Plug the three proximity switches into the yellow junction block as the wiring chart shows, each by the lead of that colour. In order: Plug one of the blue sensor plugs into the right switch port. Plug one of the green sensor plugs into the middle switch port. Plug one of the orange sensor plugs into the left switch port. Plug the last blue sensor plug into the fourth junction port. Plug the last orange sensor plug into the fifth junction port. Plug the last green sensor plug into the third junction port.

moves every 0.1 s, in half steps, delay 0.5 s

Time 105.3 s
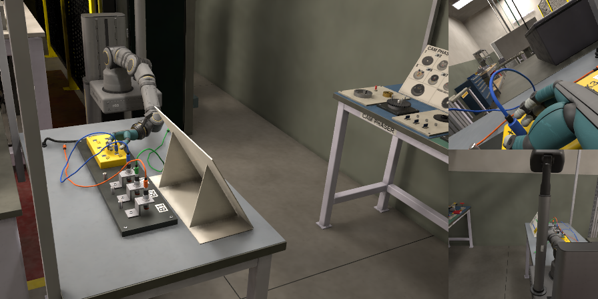C526 R412689634494523403400498506023t513522604i518557605m503557605e416646744

Rt500502500i500497500m500497500
Rt500504500i500495500m500495500
Rm500495500
Rt500504500i500495500m500495500
Rt500504500i500495500m500495500
Ri500495500m500495500
Rt500504500i500495500m500494500
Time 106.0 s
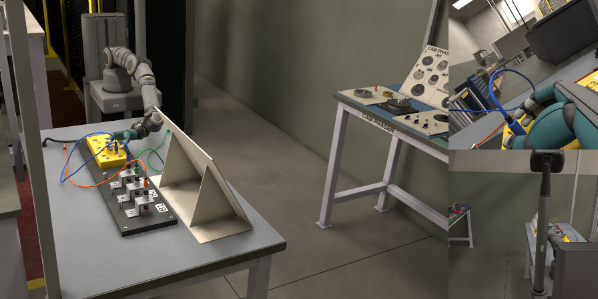C526 R412689635494522403400498506022t513522604i518556605m503556605e416646745

Rt500501499i500498499m500499499
Rt500506498i499497498m500498498
Rt501510497i499495498m500497498
R498500500
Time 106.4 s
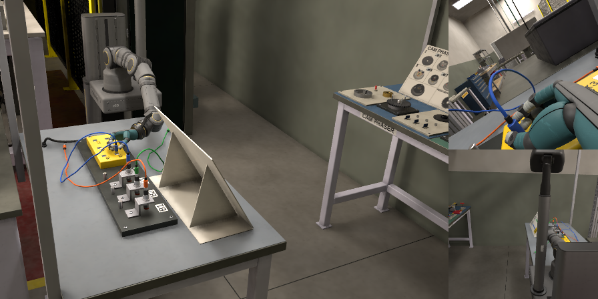C526 R412689635494523403400498506012t513527604i518551605m503550606e416646745

R498500502
Rt501508498i500494498
R500500502
hold
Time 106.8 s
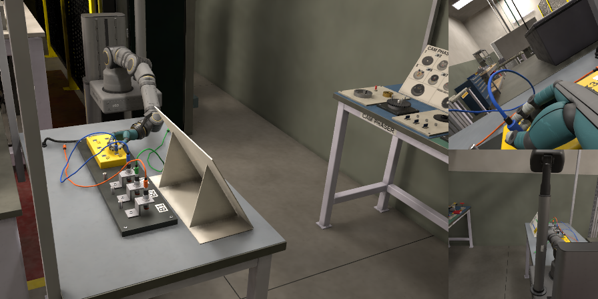C526 R412689635494523403400498506009t513527604i518548605m503549606e416646745

hold
hold
Rt501513495i499491496m501494497
Rt502519492i499487494m501492496
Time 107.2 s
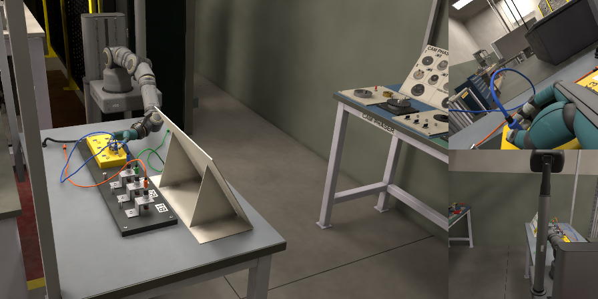C526 R412689635494522403400498506008t513529604i517549605m503549606e416645745

hold
Rt501520492i499487495m500492496
R498504500
R498508500
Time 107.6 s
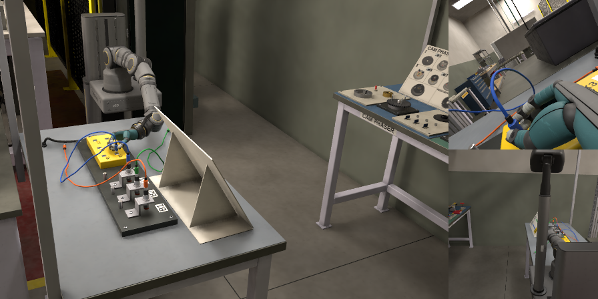C526 R412689635494522403400498506008t513528604i518548605m503549606e417645745

R498512500
R500514500
R500516500
R500518500
